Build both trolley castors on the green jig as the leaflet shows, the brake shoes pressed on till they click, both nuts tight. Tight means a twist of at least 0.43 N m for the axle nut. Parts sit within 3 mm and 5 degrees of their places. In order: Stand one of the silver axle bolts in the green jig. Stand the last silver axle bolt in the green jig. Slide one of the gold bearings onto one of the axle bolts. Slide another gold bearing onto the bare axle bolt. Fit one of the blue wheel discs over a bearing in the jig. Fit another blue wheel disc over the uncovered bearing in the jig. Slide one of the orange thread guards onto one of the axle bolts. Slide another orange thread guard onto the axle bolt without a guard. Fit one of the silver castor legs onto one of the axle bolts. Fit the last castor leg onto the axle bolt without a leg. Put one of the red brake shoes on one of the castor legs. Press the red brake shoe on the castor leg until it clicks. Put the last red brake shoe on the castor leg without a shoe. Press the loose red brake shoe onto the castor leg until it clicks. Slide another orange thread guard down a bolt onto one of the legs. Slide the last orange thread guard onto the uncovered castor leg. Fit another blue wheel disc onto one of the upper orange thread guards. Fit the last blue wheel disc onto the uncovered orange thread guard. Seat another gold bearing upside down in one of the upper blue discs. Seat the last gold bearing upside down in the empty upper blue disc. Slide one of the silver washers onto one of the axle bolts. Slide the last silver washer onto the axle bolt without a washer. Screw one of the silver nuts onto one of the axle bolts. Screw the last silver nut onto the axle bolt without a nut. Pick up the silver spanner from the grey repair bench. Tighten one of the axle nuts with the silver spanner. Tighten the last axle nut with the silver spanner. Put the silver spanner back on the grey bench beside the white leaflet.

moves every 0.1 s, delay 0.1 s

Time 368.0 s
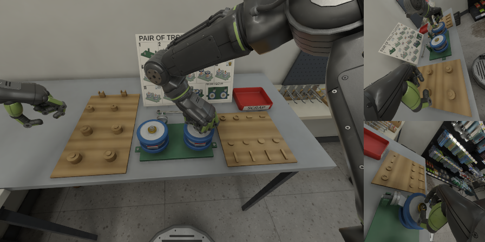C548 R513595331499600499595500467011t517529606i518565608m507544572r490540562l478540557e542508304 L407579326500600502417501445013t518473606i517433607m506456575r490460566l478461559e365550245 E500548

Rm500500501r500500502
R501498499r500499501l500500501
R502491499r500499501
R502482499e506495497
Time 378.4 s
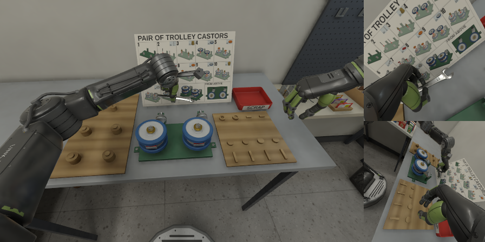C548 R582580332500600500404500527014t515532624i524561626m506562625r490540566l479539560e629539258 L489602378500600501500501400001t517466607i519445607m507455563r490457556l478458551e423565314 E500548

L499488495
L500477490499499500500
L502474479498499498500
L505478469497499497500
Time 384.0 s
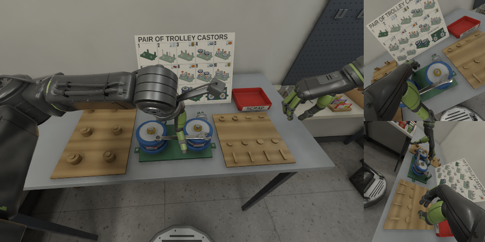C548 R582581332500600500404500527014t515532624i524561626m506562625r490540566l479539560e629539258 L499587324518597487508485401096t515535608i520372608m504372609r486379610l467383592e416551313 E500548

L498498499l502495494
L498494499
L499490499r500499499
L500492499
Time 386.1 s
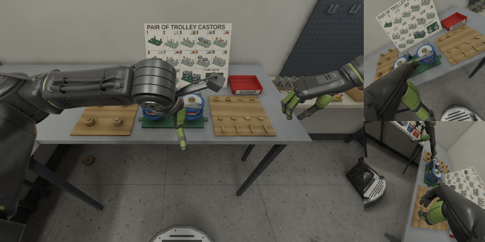C548 R582582332500600500404500527014t515532624i524561626m506562625r490540566l479539560e628539258 L498585325518597486508485401096t515536606i521371607m504370608r487369605l470376585e416550313 E500548

hold
hold
hold
hold
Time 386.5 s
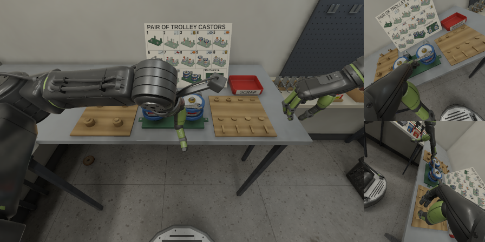C548 R582581332500600500404500527014t515532624i524561626m506562625r490540566l479539560e629539258 L499585324518597487508485401096t515536606i521371607m504370608r487369605l470376585e416549314 E500548

hold
R489500501499495496500 L494498505501507501500t500497503i500503503m500504503r500504503l501504504
R477501502498490491500 L489497512502516502500t500490509i500512510m500512510r500512510l502511511
R463503506498484485500 L481498522502525502500t500488509i500512510m500512510r500512510l502511511
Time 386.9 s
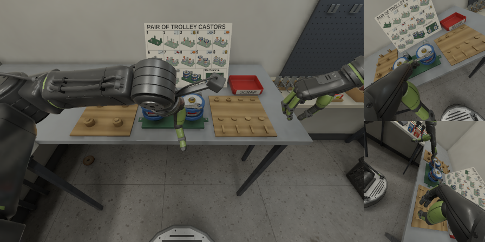C548 R581582332502600499403502525014t515532624i524561626m506562625r490540566l479539560e628538260 L498585325517598486504485401096t515536607i521371608m504370609r487370605l470378587e415550313 E500548

R454505508498479480500e471470548 L477498528503532502500t500490507i500512508m500512508r500512509
R449506508500477478500e463468550 L475497530504535502500t500493504i500507504m500506504r500506504
R450505507502477479500e457470547 L475496530505536502500m500504502r500503502
R451506505503477479500 L475496529505536501500t500499501i501500500m500499500
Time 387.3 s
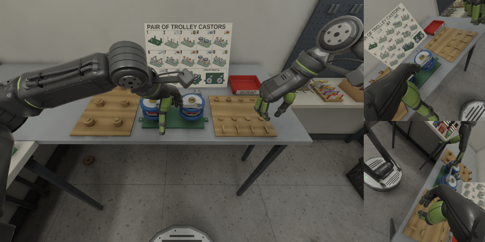C548 R564584336529596502404529496014t515532624i524561626m506562625r490540566l479539560e616526279 L489584336507599484462488408096t515523617i521386619m504385620r487385617l472389597e403552306 E500548

R452506505505477479500 L476496529505536501500t500504498i500503502m500502501
R452507505507477480500 L475498529505536500500t500505497i500500501m500501500
R452507505509477481500e442483530 L475497530505536499500t500498501i500499500m500499500
R452507505511477482500e440484524 L474498530505536499500t500494502i500501500m500501500
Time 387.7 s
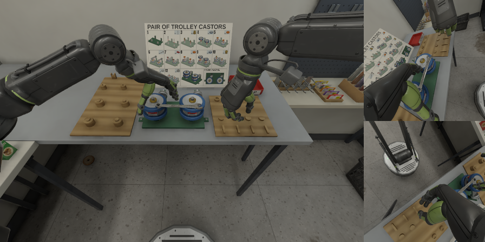C548 R545587339553582522424558469014t515532624i524561626m506562625r490540566l479539560e595517296 L479583349498599489420492441096t515524616i521388621m504387621r487385617l472389597e398555303 E500548

R453507505512477483500e439488519 L475497529506536499500t500498501i500500499m500500501
R454508504513477484500e441494515 L476497528505535498500t500499500i500501500m500501500
R456508504515477485500e447504514 L478497526504533498500t500497501i500502501m500501500
R456508505516476486500e452510512 L483497520504526499500t501500500i500499500m500501500
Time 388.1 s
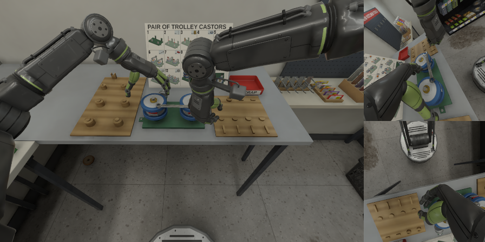C548 R524590343559560554456580460014t515532624i524561626m506562625r490540566l479539560e569512305 L468582363498600497401497490096t515521618i521388620m504386621r487385617l472389597e404556307 E500548

R457509505517476488500e455515510 L490498513503517499500t500497501i500501500
R457508505519477490500e461520509 L495499506501508500500t500501500i500498499m500499500
R458508505520477491500e467528510
R459508505520477492500e474534511
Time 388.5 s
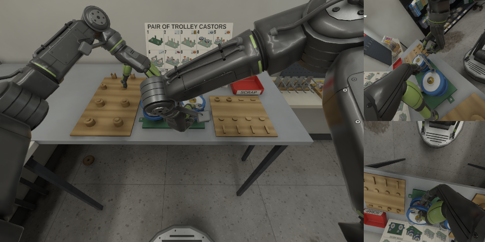C548 R505593347543532584485595472014t515532624i524561626m506562625r490540566l479539560e549517309 L462582369500600500402500517096t515518619i521388620m504387621r487385617l472389597e412554311 E500548

R462508506519478494500e481536510
R472506505515483497500e490532508
R483504503510489498500e495523505
R493501501505494499500e501517504
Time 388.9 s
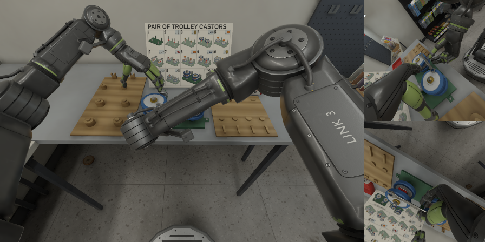C548 R487595350516504599499600496014t515532624i524561626m506562625r490540566l479539560e540532313 L462582369500600500402499517096t515519619i521387620m504387621r487385617l472389597e413553311 E500548

Re503511503
hold
hold
hold
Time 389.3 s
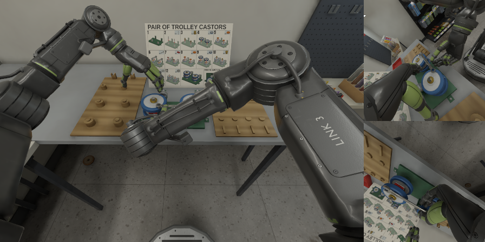C548 R485596351511500599500600500014t515532624i524561626m506562625r490540566l479539560e540536315 L462582369499600500401499517096t515519619i521387620m504387621r487385617l472389597e412553311 E500548

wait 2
R503499500 L503498498
R504499500
R503499499
hold
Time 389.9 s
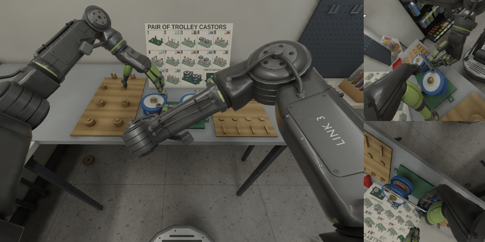C548 R485596351511500599500600500014t515532624i524561626m506562625r490540566l479539560e541536315 L463582369499600500401499517096t515519619i521387620m504386621r487385617l472389597e413554311 E500548

L501499499
hold
R502501502
R504503506499500500500e506508502
R504502509e508512503
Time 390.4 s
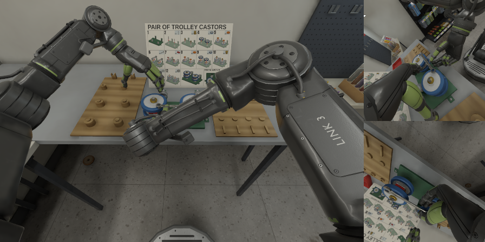C548 R486597352511500599500600500014t515532624i524561626m506562625r490540566l479539560e541536315 L463582369499600500401499517096t515519619i521387620m504386621r487385617l472389597e413553311 E500548

R503500510499500501500e508512503 L502499499500501500500
R503499507e506508502
R502499503500500500500 L501499498
hold
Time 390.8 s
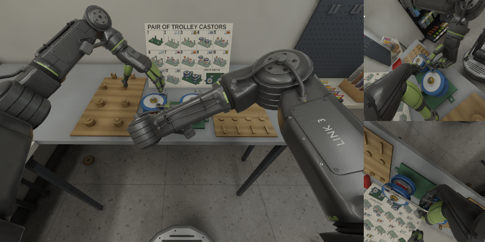C548 R487597355511502599499600498014t515532624i524561626m506562625r490540566l479539560e545540316 L463582369500600500402499518096t515519619i521387620m504386621r487385617l472389597e413553311 E500548

Rt500501500i500498500m500498500
Rt500505500i500494500m500495500
Rm500495500
Rt500504500i500494500m500494500
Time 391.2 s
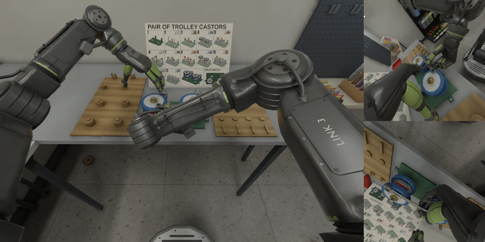C548 R487597356511501599499600499008t515535624i524558626m506558626r490540566l479539560e545541316 L463582369500600500402500518096t515519619i521387620m504386621r487385617l472389597e413553311 E500548

Rt500504500i500494500m500494500
Rt500504500m500495500
Rt500504498i499496498m500498498
Rt501513495i498494497m499495496r500501498l500501498
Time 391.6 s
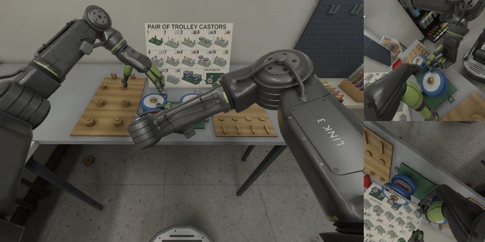C548 R487597356511502599499600499001t515537625i524553626m507553626r490540566l479539560e545540316 L463582369500600500402499518096t515519619i521387620m504386621r487385617l472389597e413553311 E500548

Rt502520491i497491495m499492494r500500497l501500497
Rt502520491i497490495m499491495r500500497l501500497
Rt502520492i497489495r500500497l501500497
Ri498489496r500500497
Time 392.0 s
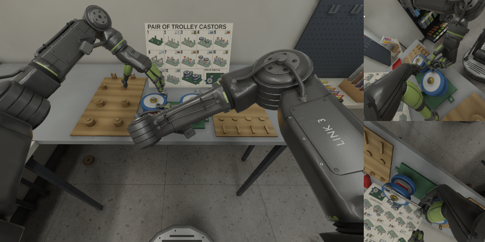C548 R487597356511501599499600499000t515539623i523553625m506553624r490540563l479539557e545540316 L463582369500600500402499518096t515519619i521387620m504386621r487385617l472389597e413553311 E500548

Rr500500497l500500498
Rr500500497l500500498
hold
R501498499r500501498l500501498 L503499498
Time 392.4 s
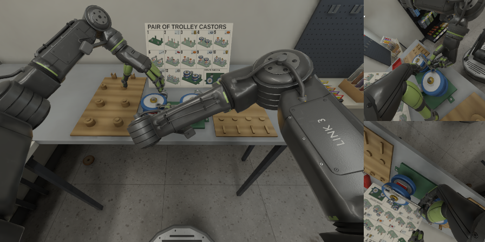C548 R487597356511502599499600499000t515539624i525553626m506553624r491540559l479539554e545540316 L463582369500600500402499518096t515519619i521387620m504386621r487385617l472389597e413553311 E500548

R501492498e504504501 L511500495
R500485498500499500500e506505501 L517500493500500499500
R499485495500495500500i496489495r499501499l500501499e510500501 L512500495
R497488491500489499500 L505499498
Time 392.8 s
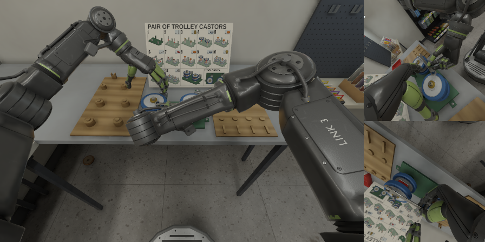C548 R486593355510502599499600498000t515539624i525553626m506553625r491541558l479540552e546541316 L467582368500600500402500518096t515519619i521387620m504386621r487385617l472389597e413554311 E500548

R492493487501481499500
R489498483501474499500m500492496r500501499l500501499
R488500482500472499500
R488500482500472499500
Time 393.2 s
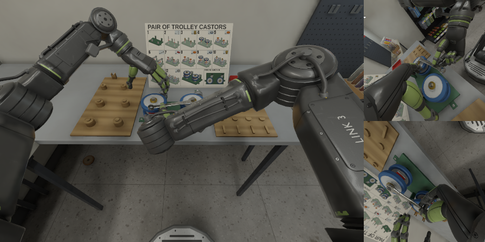C548 R481592349479501598501600499000t515539624i523553626m507553624r490542557l478542551e553539316 L468582368501600500402500518096t515519619i521387620m504386621r487385617l472389597e414555311 E500548

R487500483501471499500
R487500483501471499500
R487500483501471499500
R487500484501471499500 L502500498
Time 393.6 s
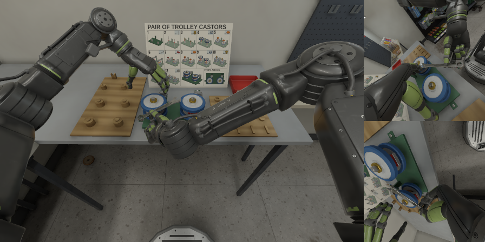C548 R473592341440501580502600501000t515539624i523553626m507553625r490542556l478542551e563537315 L468582368501600500402500518096t515519619i521387620m504386621r487385617l472389597e413555311 E500548

R487500485501472499500 L508505496500501500500
R487500486501473499500 L512513494
R489500488501478499500 L509522495
R493499492501485499500 L503527498
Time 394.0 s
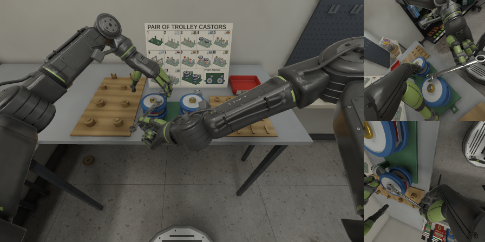C548 R466592334413500550502600503000t515539624i523553626m507553624r490542556l478542551e571534313 L471587367500600500402500519096t515519619i521387620m504386621r487385617l472389597e414556311 E500548

R496499496500493500500 L500525499
R499499498500498500500 L500517499
L501508498
hold
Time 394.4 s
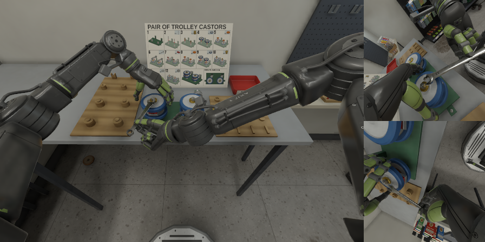C548 R465592332409500541502600504000t515539624i523553626m507553625r490542556l478542551e572532312 L471596367501600500402501519096t515519619i521387620m504386621r487385617l472389597e413562310 E500548

L501499499
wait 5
R500499499
hold
R500499499
R500499499
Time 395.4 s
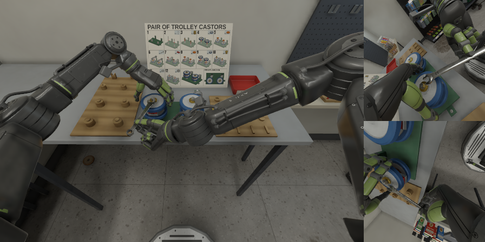C548 R464592332409500541502600504000t515539624i523553626m507553625r490542556l478542551e572532313 L471596367501600500402500519096t515519619i521387620m504386621r487385617l472389597e413563310 E500548

hold
Lt500496503i500505503m500505503r500506503l500504503
L500499498500500499500
Lt500494503i500506503m500505503r500505503l500508505
Lt500492503i500506503m500505502r500505502l500506504
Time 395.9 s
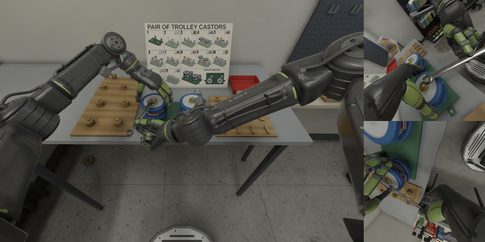C548 R464592332409500541502600504000t515539624i523553626m507553625r490542556l478542551e572532313 L471597366501600500402501519096t515516621i521391622m504391624r488391620l472393600e413563310 E500548

Lm500505501r500505501
Li500504501m500505500r500504500
Lt500497501i500501500m500500501r500504500l500502501
Lt500484503i500506502m500502501
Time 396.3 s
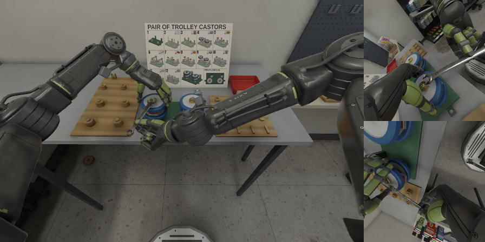C548 R464592332409500541502600504000t515539624i523553626m507553625r490542556l478542551e572532313 L471597366501600500402501519096t515510624i521396625m504397625r488396621l472398604e413563310 E500548

Lt500475504i500511503m500505501
Lt500485503i500508502m500504500
Li499512503m500507500r500503500l500502501
L501499499t500488502i499511503m500506500
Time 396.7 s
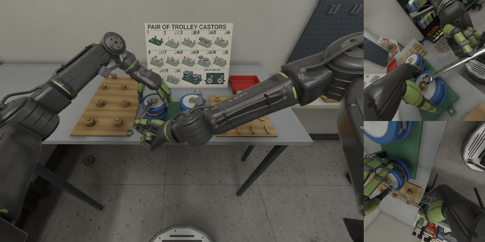C548 R464592332409500541502600504000t515539624i523553626m507553625r490542556l478542551e572532313 L471596366501600500402501519096t515506625i521396625m504396626r488399621l472400604e413563310 E500548

Lt500491502i499506502m500503500
R501499499 Lt500496501i500504501m500502500
R503500501500500498500 Lt500497501i500503501m500501500
R504501503499501497500 Lt500497501
R503501504499501497500
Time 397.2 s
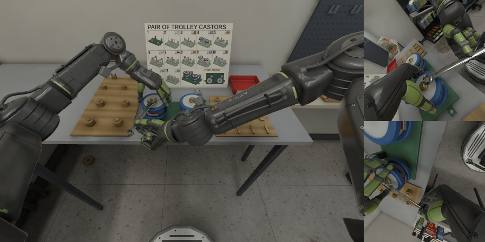C548 R465593332409502541503600503000t515539624i523553626m507553624r490542556l478542551e571531313 L471596366502600500402502519096t515509624i521397625m504397625r488401621l472401605e413563310 E500548

R502501505
R501500504
R500499503
R502498502 Li499503501
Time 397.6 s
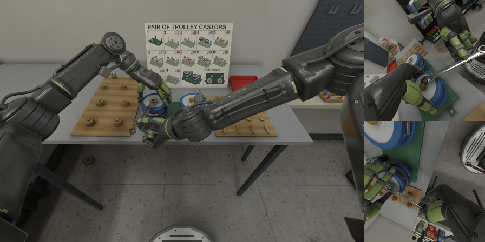C548 R465594335409504542506600502000t515539624i523553626m507553624r490542556l478542551e570529312 L471596366502600500402502519096t515509624i521396625m504397625r488401621l472401605e413563310 E500548

R503499501
R503499501500498500500
hold
R497498502500503500500 Lt500495501
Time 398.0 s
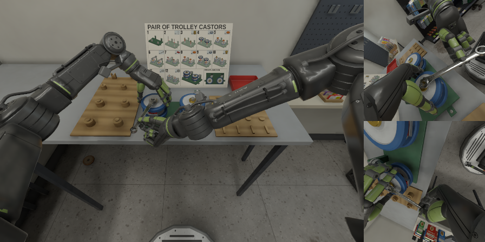C548 R466594336409504541506600502000t515539624i523553626m507553624r490542556l478542551e571528312 L471596366502600500402502519096t515509624i521396625m504397625r488401621l472401605e413563310 E500548

R495499502500506500500
R502499502500498500500
R509499502501492500500 Lt500497501i500502501
R504498503501498500500 Lt500499500
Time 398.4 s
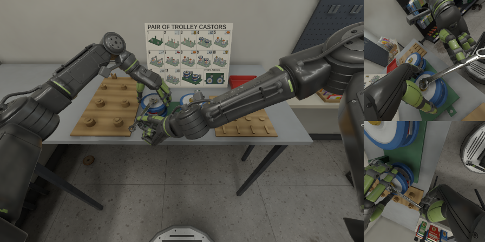C548 R465594337409505542506600502000t515539624i523554626m507553624r490542556l478542551e570528312 L471596366502600500402502519096t515508624i521396625m504397625r488401621l472401605e413563310 E500548

R496499502500505500500 Li500501500m501500500
R500500501500501500500
R507500500500494500500 Lt500498501
R504500500500497500500 Lt500499501m499500500
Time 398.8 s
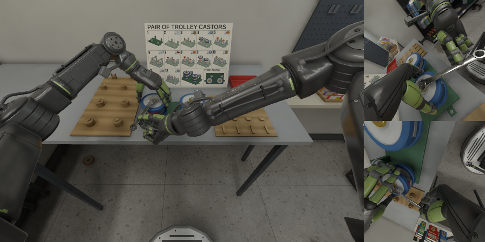C548 R466594338409505541506600502000t515539624i523554626m507553624r490542556l478542551e570528312 L471596366502600500402502519096t515510623i521397625m505397625r488401621l472401605e413563310 E500548

R497501499500504500500 Li500499500
R496501499500505500500
R498500499 Lt500494502i500499500
Lt500488503i500505501m500503500
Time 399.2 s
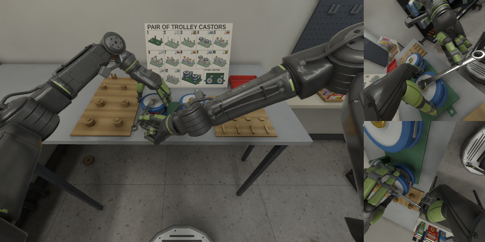C548 R466594338409505542506600502000t515539624i523553626m507553624r490542556l478542551e570528312 L471596366501600500402501519096t515511624i521396625m504397625r488401621l472401605e413563310 E500548

Lt500486503i500507502
Lt500491502i500505501r500501500
Lt500495501i500503501m500502500
R500499499501501500500 Lt500498501i500502501m500501501
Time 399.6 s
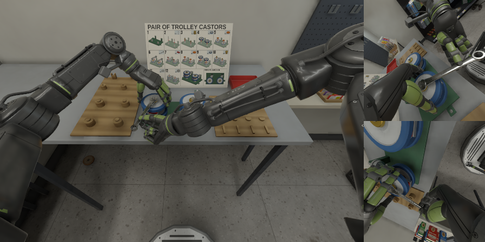C548 R466595338409505542506600502000t515539624i523553626m507553624r490542556l478542551e570529312 L471596366501600500402501519096t515508624i521397625m504397625r488401621l472401605e413563310 E500548

R497499500501504500500 Lt500499500m500501500
R492499500500508500500 Li500501500m500501500
R487498501500513500500 Lt500496501i500502501
R483498503500518500500 Lt500494502
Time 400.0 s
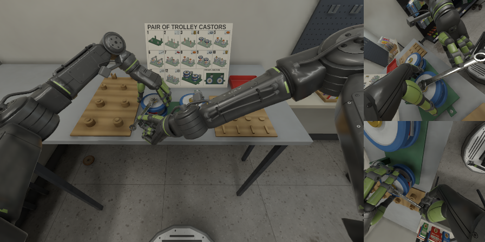C548 R464595339412505547506600502000t515539624i523553626m507553624r490542556l478542551e567530313 L471596366501600500402501519096t515510623i521397625m504397625r488401621l472401605e413563310 E500548

R482499505500519501500 Lt500495502
R483499505500518501500 Lt500496501
R487498505500515500500 Lt500498500i499501500
R491498504500510500500
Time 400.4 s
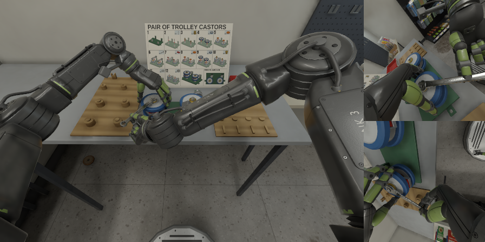C548 R457595342428505569507600500000t515539624i523553626m507553624r490542556l478542551e554534315 L471596367502600500402502519096t515510624i521396625m504397625r488401621l472401605e413563310 E500548

R496498503501505500500
Lt500498501i500499500
R500498501
Li500501500m501500500
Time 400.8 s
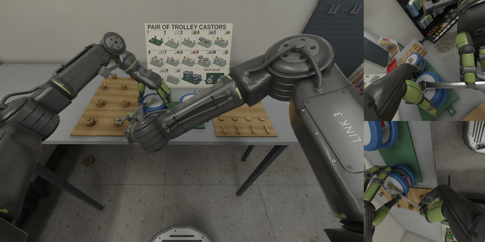C548 R455595343435505575507600499000t515539624i523553626m507553624r490542556l478542551e548534315 L471596367502600500402501519096t515511623i521396625m504397625r488402621l472401605e413563310 E500548

Lt500496501i500503501
Lt500493502i500503501m500501500
R499498501500500500500e501505501 Lt500491502i500505501m500502500
R498498502500502500500e500510502 Lt500488503i500506502m500503501r500501500
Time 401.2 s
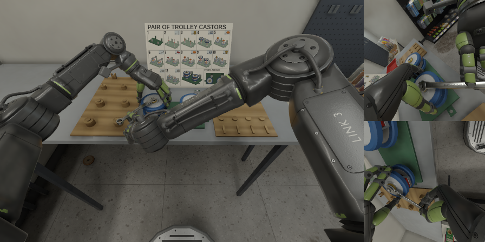C548 R455595343435505576507600499000t515539624i523553626m507553624r490542556l478542551e548534315 L471596367502600500402502519096t515509624i521396625m504397625r488402621l472401605e413563310 E500548

R496499503500504501500e496512502 Lt500491502i500504501m500502500
R494499504500507501500e490513501 Lt500494501i500503501m500501500
R493498505501508500500e487518501 Lt500496501i500502501
R493498505501507500500e490517501 Lt500497501
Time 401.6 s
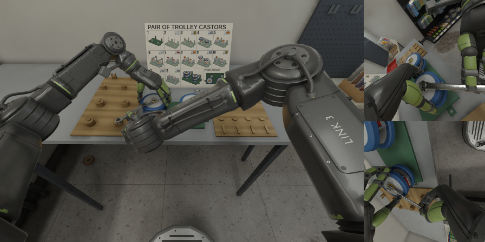C548 R454595344440505580506600498000t515539624i523553626m507553624r490542556l478542551e546539316 L471596367502600500402502519096t515509624i521397625m504398625r487402621l472401605e413563310 E500548

R495498505500505500500e494514501 Lt500497501i500501500m500499500
Rt501518492m498493497r500501499e498511501 Lt500498501i500501500
Lt500496501
Lm500501500
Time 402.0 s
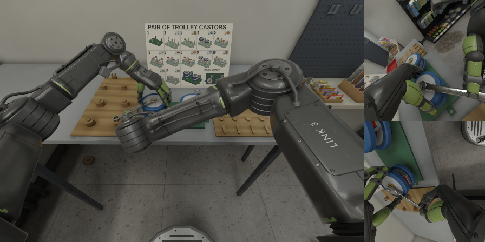C548 R452595346446506584507600498000t515539623i523553626m507553624r490542556l478542551e543545316 L471597367502600500402502519096t515510624i521397625m504397625r487402621l472401605e413563310 E500548

Rt502518493m500494498 Lt500497501
Li499500500
Lt500498500m500499500
R499499502501500500500e499505500 Lt500499500r500499500
R498499503501502500500e497509500
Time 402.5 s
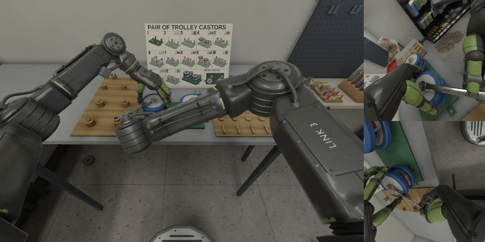C548 R452595345446506584507600498000t515539623i523553626m506553625r490543556l478542551e543546316 L471597367502600500402502519096t515510624i520396625m504397625r487402621l472401605e413563310 E500548

R497498504500504500500e495512500 Li501500500
R496497505500505500500e493511499
R496498505501504500500e492509499
R497500503501503500500e495510499 Li500501501m500501500r500496500l500497498
